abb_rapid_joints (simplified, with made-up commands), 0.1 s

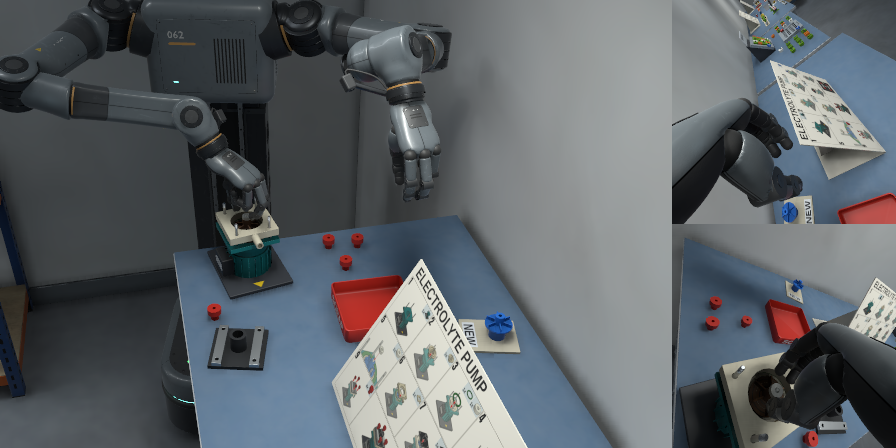R joints 76 46 -83 127 54 -51 43, 427 101 161, -1 -1 -100, 44 90 -1, 27, tips 17 25 123, 25 69 125, 6 68 125, -13 40 66. L joints 61 79 -41 95 66 -82 49, 654 399 367, -1 1 -100, -94 -34 1, 33, tips 16 -22 124, 26 -72 125, 6 -72 125, -13 -41 67. Torso joints 684. Base. Camera 1760 263 1066, -82 1 -58, 0 100 2
T_ROB_R: MoveAbsJ [75.7,45.9,-83.1,126.5,53.7,-50.8,43.4], v10, fine, tool0;
T_ROB_R: g_MoveTo 27.3;
T_ROB_R: Set_thumb [16.5,24.7,123.4];
T_ROB_R: Set_index [25.5,68.6,124.6];
T_ROB_R: Set_middle [5.6,68.3,124.6];
T_ROB_R: Set_ring [-13.1,40.1,66.3];
T_ROB_L: MoveAbsJ [61.5,78.8,-40.9,95.2,65.9,-82.2,48.7], v10, fine, tool0;
T_ROB_L: g_MoveTo 33.3;
T_ROB_L: Set_thumb [16.5,-22.0,123.6];
T_ROB_L: Set_index [25.8,-71.6,124.9];
T_ROB_L: Set_middle [5.6,-72.0,124.6];
T_ROB_L: Set_ring [-13.1,-40.5,66.7];
Set_torso [684.0];
Set_base [0.0,0.0,0.0];

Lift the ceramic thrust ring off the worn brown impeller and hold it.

T_ROB_R: MoveAbsJ [74.5,45.4,-84.0,125.9,51.8,-50.3,43.6], v80, fine, tool0;
T_ROB_R: g_MoveTo 19.8;
T_ROB_R: Set_thumb [16.6,28.7,123.4];
T_ROB_R: Set_index [25.5,63.6,124.6];
T_ROB_R: Set_middle [5.6,63.3,124.6];
T_ROB_R: Set_ring [-13.3,39.8,66.1];
T_ROB_L: MoveAbsJ [61.5,78.8,-40.9,95.3,65.9,-82.2,48.7], v10, fine, tool0;
T_ROB_L: g_MoveTo 33.5;
T_ROB_L: Set_thumb [16.5,-21.7,123.7];
T_ROB_L: Set_index [25.4,-71.8,124.9];
T_ROB_L: Set_middle [5.6,-72.2,124.7];
T_ROB_L: Set_ring [-13.2,-40.5,66.8];
